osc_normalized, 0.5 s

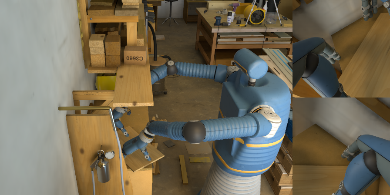R 883 -148 72, -16 3 -99, 98 13 -15, 154, tips 26 -17 196, 37 164 199, 7 168 200, -22 168 194. L 734 90 66, -10 -5 -99, -99 -5 10, 154, tips 26 18 196, 37 -168 198, 7 -168 200, -22 -168 194. Camera 707 1497 1353, -3 -87 -50, -100 3 0

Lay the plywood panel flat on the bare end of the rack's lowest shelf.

[0.055, 0.010, -0.024, 0.000, 0.000, 0.000, -1.00, 0.000, 0.000, 0.000, 0.000, 0.000, 0.000, 0.000, 0.000, 0.000, 0.000, 0.000, 0.000, -0.019, 0.001, -0.001, -0.007, 0.001, 0.005, -1.00, 0.000, 0.000, 0.000, 0.000, 0.000, 0.000, 0.000, 0.000, 0.000, 0.000, 0.000, 0.000]
